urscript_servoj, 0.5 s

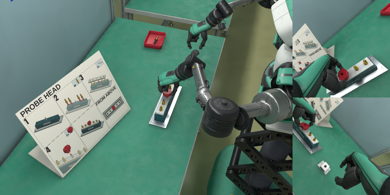R joints 102 64 -84 128 -110 70 -132, 467 -140 142, 0 0 -100, 94 34 0, 19, tips 15 23 124, 15 71 126, 6 43 74, -10 41 66, -21 39 59. L joints 120 53 -113 123 59 -69 82, 501 149 88, 0 0 -100, -100 -7 0, 21, tips 13 -22 124, 18 -70 126, 6 -45 69, -10 -41 62, -22 -41 56. Torso joints 220. Base. Camera 203 1074 1036, 28 -64 -71, -92 -40 0
servoj([1.7784, 1.1234, -1.4609, 2.2389, -1.9165, 1.2199, -2.3092]) # right
rq_move(206) # right
set_thumb([0.015, 0.023, 0.124]) # right
set_index([0.015, 0.071, 0.126]) # right
set_middle([0.006, 0.043, 0.074]) # right
set_ring([-0.010, 0.041, 0.066]) # right
set_little([-0.021, 0.039, 0.059]) # right
servoj([2.0924, 0.9330, -1.9766, 2.1532, 1.0380, -1.2075, 1.4289]) # left
rq_move(200) # left
set_thumb([0.013, -0.022, 0.124]) # left
set_index([0.018, -0.070, 0.126]) # left
set_middle([0.006, -0.045, 0.069]) # left
set_ring([-0.010, -0.041, 0.062]) # left
set_little([-0.022, -0.041, 0.056]) # left
set_torso([0.220])
set_base([0.000, 0.000, 0.0000])

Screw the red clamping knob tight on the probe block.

servoj([1.7786, 1.1216, -1.4610, 2.2380, -1.9167, 1.2207, -2.3085]) # right
set_index([0.015, 0.070, 0.125]) # right
set_middle([0.006, 0.044, 0.074]) # right
servoj([2.0916, 0.9344, -1.9772, 2.1523, 1.0381, -1.2056, 1.4264]) # left
rq_move(255) # left
set_thumb([0.004, -0.042, 0.123]) # left
set_index([0.027, -0.052, 0.122]) # left
set_little([-0.021, -0.041, 0.056]) # left
set_base([0.000, 0.000, 0.0001])
